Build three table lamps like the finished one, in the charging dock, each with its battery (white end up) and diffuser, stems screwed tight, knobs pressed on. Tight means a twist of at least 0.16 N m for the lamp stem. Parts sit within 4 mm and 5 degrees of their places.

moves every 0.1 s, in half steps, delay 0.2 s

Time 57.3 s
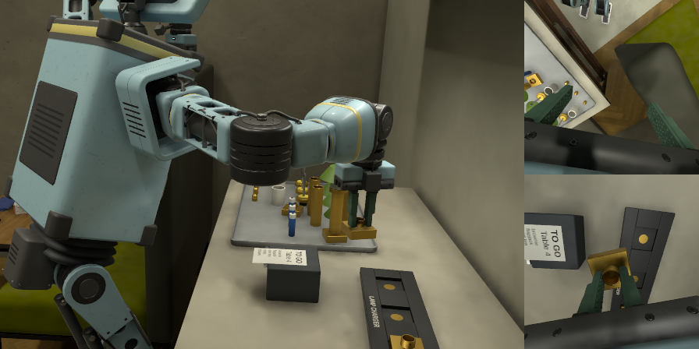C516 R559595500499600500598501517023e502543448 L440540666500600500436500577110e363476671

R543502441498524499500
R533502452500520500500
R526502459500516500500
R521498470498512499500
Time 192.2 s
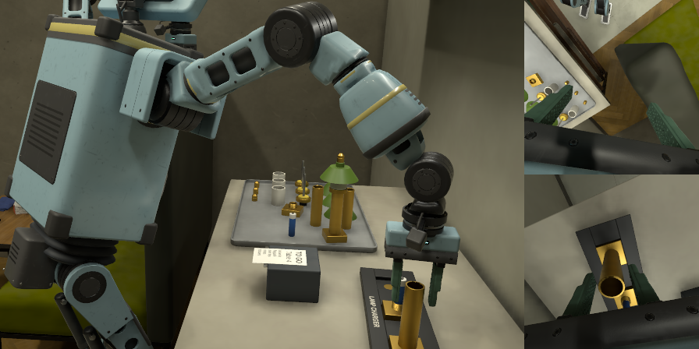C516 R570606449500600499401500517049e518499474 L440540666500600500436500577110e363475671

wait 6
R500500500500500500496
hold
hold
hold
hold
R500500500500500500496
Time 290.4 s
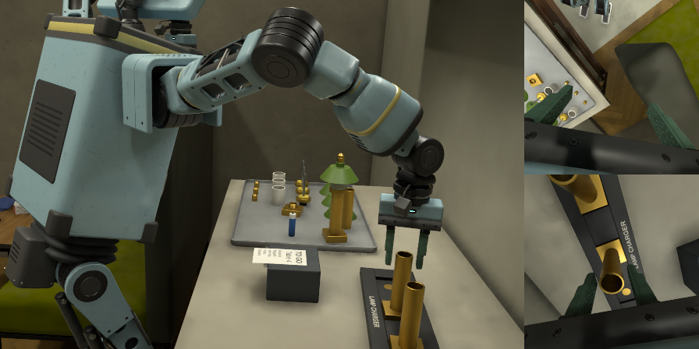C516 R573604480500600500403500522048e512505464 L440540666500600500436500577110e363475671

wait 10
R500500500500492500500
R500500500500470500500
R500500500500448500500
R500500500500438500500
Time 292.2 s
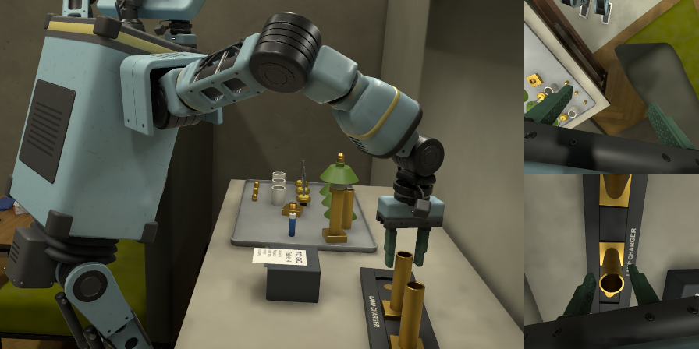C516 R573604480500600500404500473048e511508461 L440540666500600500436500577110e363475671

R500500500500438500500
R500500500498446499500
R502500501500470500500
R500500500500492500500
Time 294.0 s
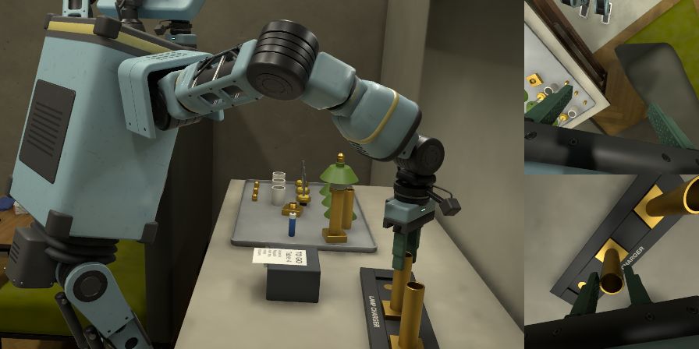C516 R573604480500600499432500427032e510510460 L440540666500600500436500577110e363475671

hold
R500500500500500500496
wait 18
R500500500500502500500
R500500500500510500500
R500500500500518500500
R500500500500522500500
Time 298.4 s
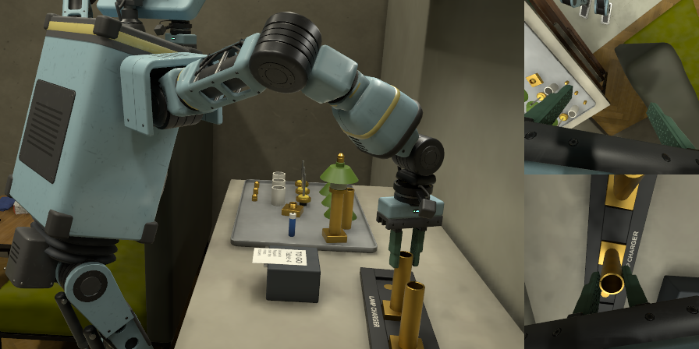C516 R573604480500600499404500471031e511507462 L440540666500600500436500577110e363475671

hold
hold
R500500500500498500517
hold
R500500500500500500500
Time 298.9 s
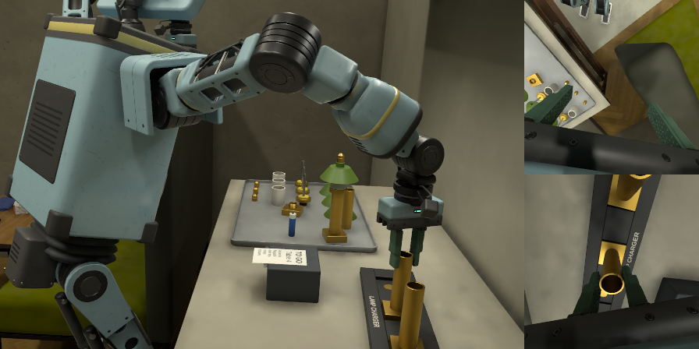C516 R573604480500600499405500469041e511507462 L440540666500600500436500577110e363475671

hold
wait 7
R500492500500492500500
R502484501500482500500
R502476501500472500500
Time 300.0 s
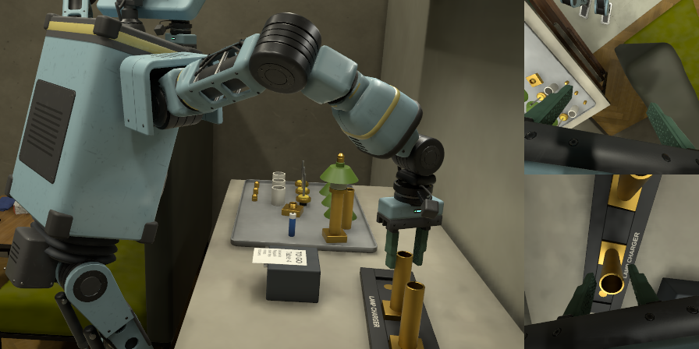C516 R573604480500600499405500468048e511507462 L440540666500600500436500577110e363475671

R500472500500466500500
R498468499500462500500
R500466500500460500500
R500466500500460500500
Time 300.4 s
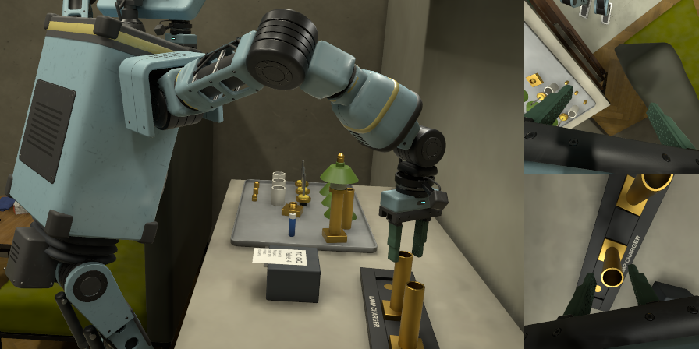C516 R573599480500600499414500448048e509504461 L440540666500600500436500577110e363475671

R500468500502462501500
R498470499502466501500
R500474500500468500500
R499480502500476500500
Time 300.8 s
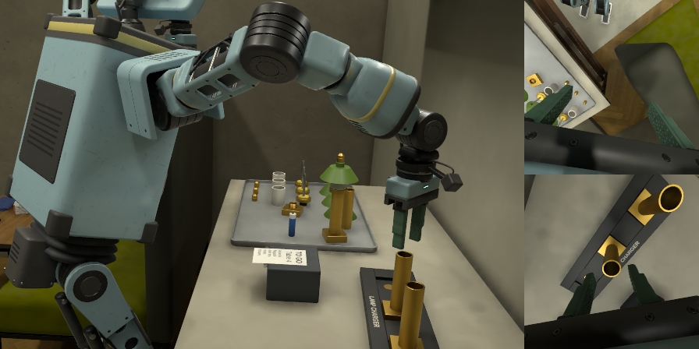C516 R573591480500600500433500426048e506503460 L440540666500600500436500577110e363475671

R501486503500484500500
R502494501500492500500
hold
R500500500
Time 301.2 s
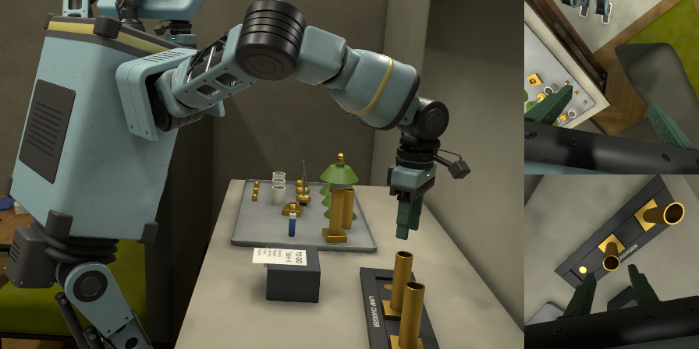C516 R573587480500600500446500416048e505502459 L440540666500600500436500577110e363475671

hold
hold
Re497520488
Re493536477
Re494540475
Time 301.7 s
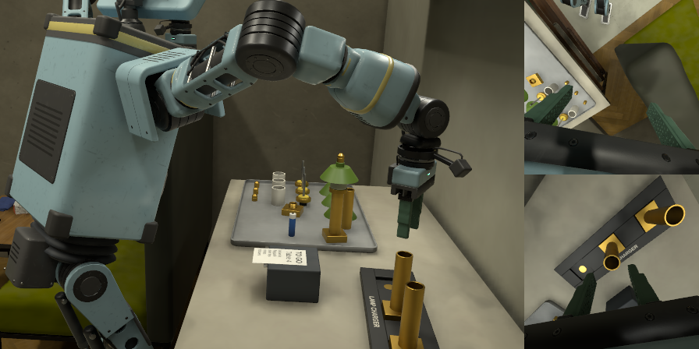C516 R573587480500600500446500416048e505503458 L440540666500600500436500577110e363475671

Re494538480
Re495538482
Re499538484
Re498534486
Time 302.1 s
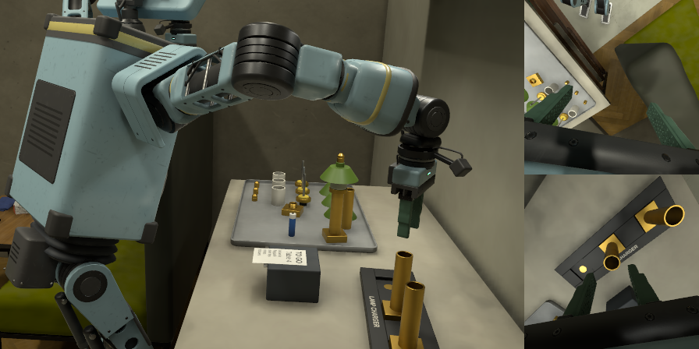C516 R573588480500600500446500416048e504512454 L440540666500600500436500577110e363475671

Re499532488
R498504499499498502500e500532491
Re498530490
Re499530493
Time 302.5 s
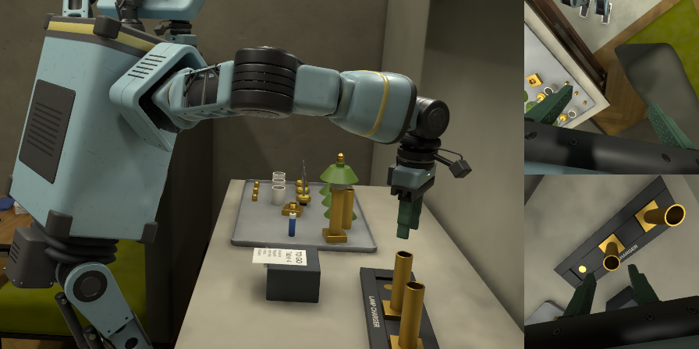C516 R573587480500600500447500415048e503519451 L440540666500600500436500577110e363474670

Re498526495
Re500526496
Re500524496
Re500524496
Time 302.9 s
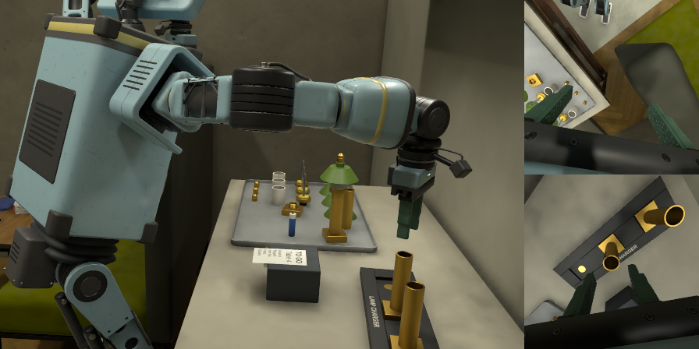C516 R573588480500600500447500415048e503525450 L440540666500600500436500577110e363475671

Re501524498
Re501522498
Re501522498
hold
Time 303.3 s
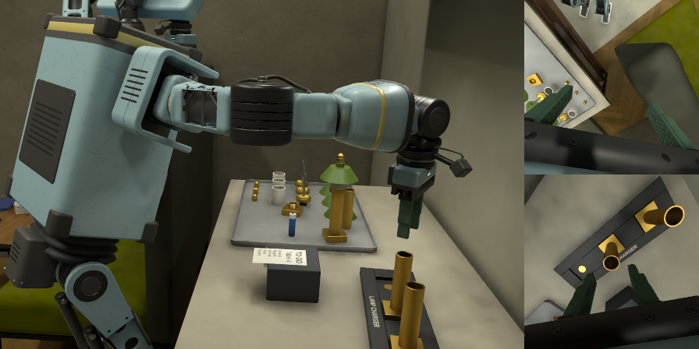C516 R573588480500600500447500415048e503530449 L440540666500600500436500577110e363475671

R500502500e500520500
hold
Re500520500
Re501520498
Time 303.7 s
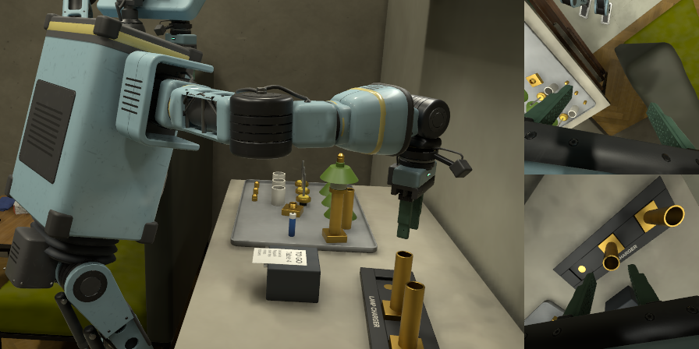C516 R573588480500600500447500415048e503534449 L440541666500600499436500577110e363475671

hold
hold
hold
hold
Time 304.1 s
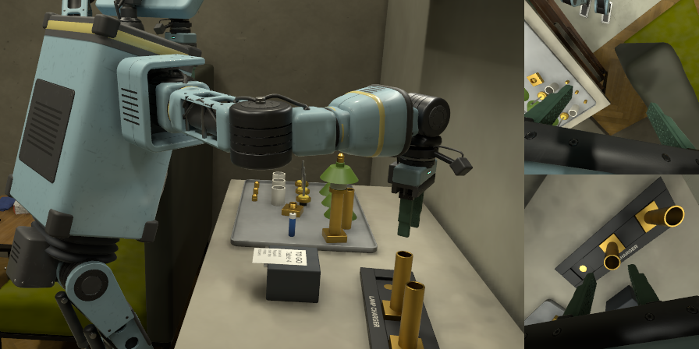C516 R573588480500600500447500415048e503536449 L440540666500600500436500577110e364474671

hold
R493500510500496500500e498512499 Le497514501
R485500524500490500500
R474498537500484500500
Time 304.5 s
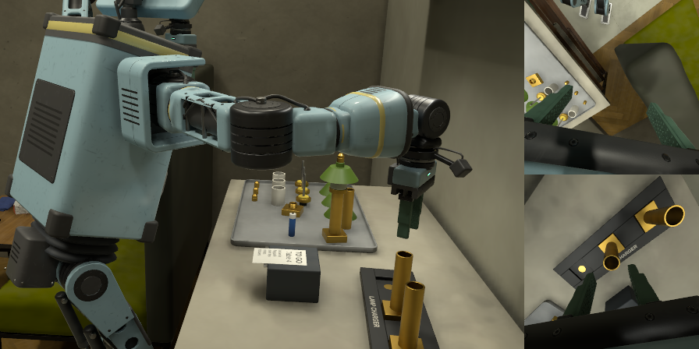C516 R573587481500600500448500415048e503537449 L440540666500600500436500577110e363475670

R469490547501478498500
R458498558500472500500
R453496568500466500500
R450494578500464500500
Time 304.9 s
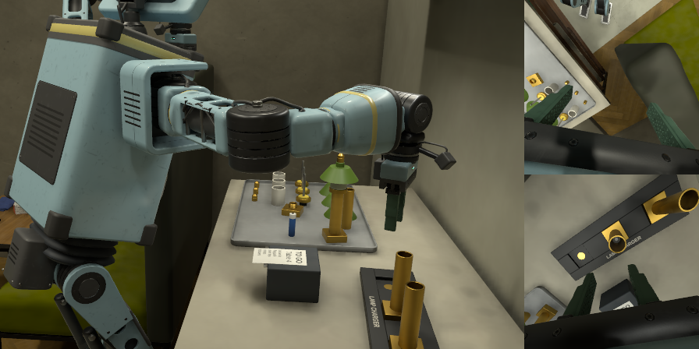C516 R566587491500600500462500407048e502537448 L440540666500600500436500577110e363476671

R446494583502462501503
R444494582501460503500e519506511
R443492579499460502497
R444492582500460500500
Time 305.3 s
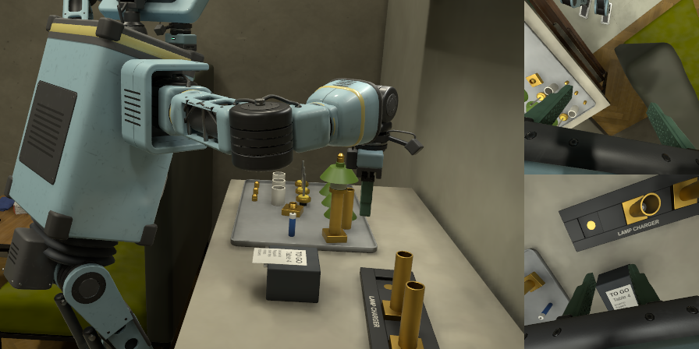C516 R554585508500600500489500401051e504537450 L440540666500600500436500577110e363476671

R446492583502462501500
R450494585502462501500
R451494587500460500500
R453498591500460500500
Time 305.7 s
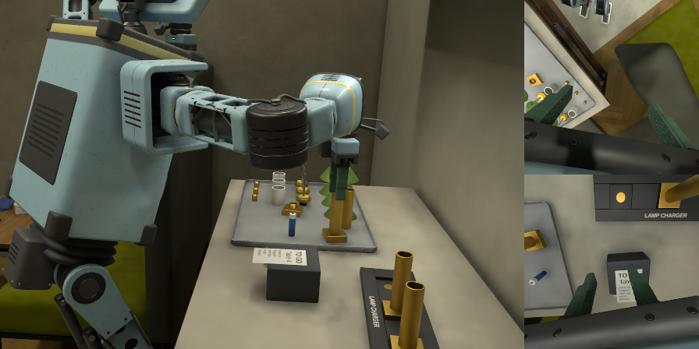C516 R543584526501600500519500402046e512537455 L440540666500600500436500577110e363476671

R457500593501462503503
R461502594501462503500e565492574
R462500595500462500496
R469500596501460498500
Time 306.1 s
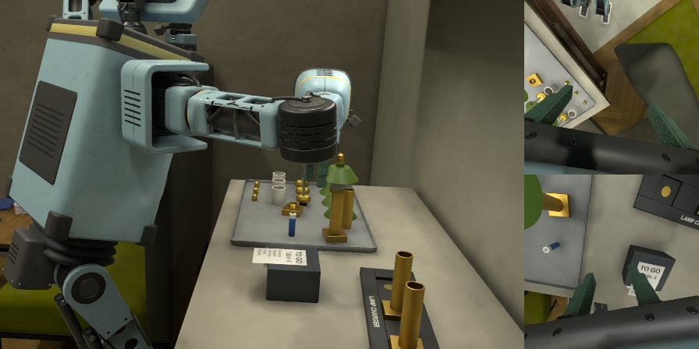C516 R533584546500600500547500412049e526537469 L440540666500600500436500577110e363476671

R473504596500460500500
R475506596502460501500
R478506595502462501500
R481506599500462500500
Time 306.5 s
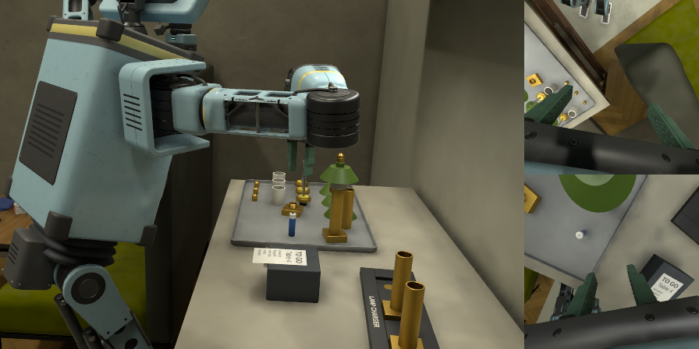C516 R527584566501600500571499429045e537535490 L440540666500600500436500577110e363476671

R485506603500462500503
R495508606502466501500e515498606
R504514605502472501495
R511518604500478500500
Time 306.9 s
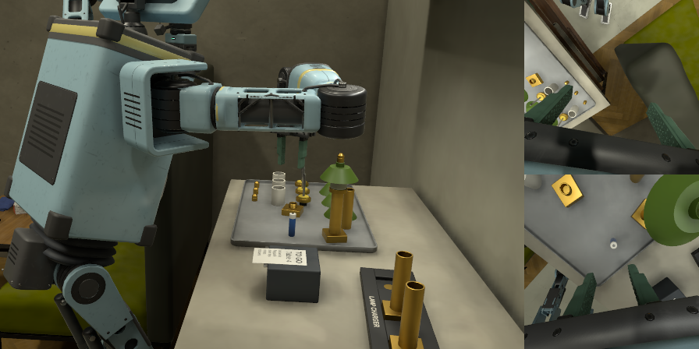C516 R524586588500600500587500451048e543536514 L440540666500600500436500577110e363476671

R517522601501482498500
R522522600503484499500
R521524598502486501500
R518540585501488498500
